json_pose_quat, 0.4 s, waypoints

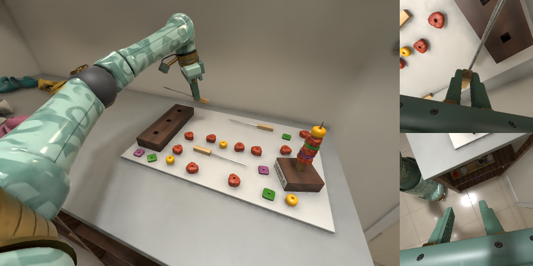R 545 -325 248, -4 42 -91, 100 8 0, 44. L 643 428 138, 17 -11 -98, 57 82 1, 15. Base. Head 38 37. Camera 190 54 404, 63 50 -60, 62 -79 0
{"right": {"position": [0.545, -0.325, 0.248], "rotation": [0.161, -0.660, -0.719, -0.147], "gripper": 0.044}, "left": {"position": [0.643, 0.428, 0.138], "rotation": [0.099, 0.298, 0.949, -0.028], "gripper": 0.015}, "base": [0.000, 0.000, 0.000], "head": [0.666, 0.639]}

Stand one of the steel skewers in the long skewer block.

{"left": {"position": [0.638, 0.441, 0.150], "rotation": [0.040, 0.433, 0.900, -0.014], "gripper": 0.000}, "head": [0.665, 0.639]}
